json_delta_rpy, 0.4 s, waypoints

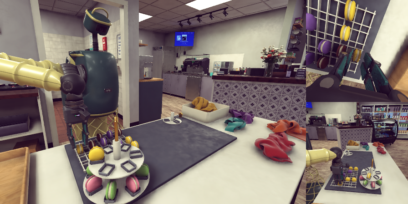R 597 -373 872, 0 0 -100, -17 -99 0, 33. Camera 1190 -568 1180, -66 71 -24, 73 68 2

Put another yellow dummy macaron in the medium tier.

{"arm": {"position": {"x": 1.0, "y": 0.0, "z": -27.1}, "rotation": {"roll": 0.0, "pitch": -0.1, "yaw": 0.1}}}
